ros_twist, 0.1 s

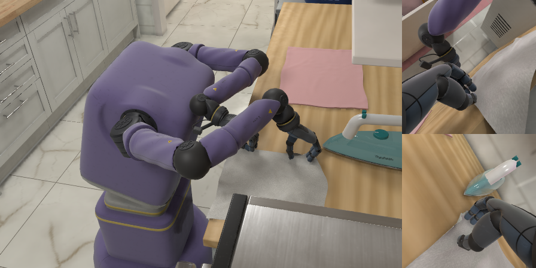R 634 -174 919, -5 -16 -99, 97 24 -9, 36, tips 17 14 105, 26 66 107, 7 66 107. L 482 -161 918, 56 -17 -81, -78 23 -59, 2, tips 18 -32 104, 26 -49 107, 7 -49 107. Camera 656 -1144 1730, -25 76 -61, 96 27 -6

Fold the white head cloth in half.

right_twist: {linear: {x: 0.000, y: 0.000, z: 0.000}, angular: {x: 0.00, y: 0.00, z: 0.00}}
right_gripper: {position: 0.036}
right_thumb: {thumb_x: 0.000, thumb_y: 0.000, thumb_z: 0.000}
right_index: {index_x: 0.000, index_y: 0.000, index_z: 0.000}
right_middle: {middle_x: 0.000, middle_y: 0.000, middle_z: 0.000}
left_twist: {linear: {x: 0.000, y: 0.000, z: 0.000}, angular: {x: 0.00, y: 0.00, z: 0.00}}
left_gripper: {position: 0.034}
left_thumb: {thumb_x: 0.000, thumb_y: 0.000, thumb_z: 0.000}
left_index: {index_x: 0.000, index_y: 0.000, index_z: 0.000}
left_middle: {middle_x: 0.000, middle_y: 0.000, middle_z: 0.000}
